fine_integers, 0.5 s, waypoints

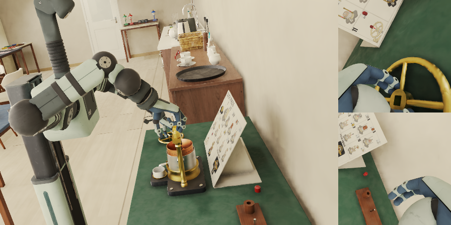R 452 -366 382, 0 0 -100, 91 42 0, 46, tips 12 10 104, 20 68 106, 5 69 105, -9 34 55. L 396 396 14, 0 0 -100, -91 41 0, 28, tips 13 -18 105, 20 -59 106, 6 -58 106, -8 -34 56. Base. Camera 517 -1233 759, -6 94 -34, 99 1 -15
45215,-36637,38249,16862,26484,41,4593,1238,989,10431,2034,6828,10569,542,6856,10546,-851,3389,5499,39624,39618,1406,-17071,26342,36,2807,1319,-1818,10487,1989,-5930,10564,560,-5839,10557,-826,-3387,5556,0,0,0

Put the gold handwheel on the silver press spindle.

45164,-36741,38259,16860,26482,38,4599,1240,987,10428,2036,6909,10569,517,6878,10570,-849,3389,5509,39590,39614,1397,-17071,26350,31,992,1368,-3128,10155,1894,-5271,10370,465,-5203,10265,-826,-3387,5256,-27,31,2
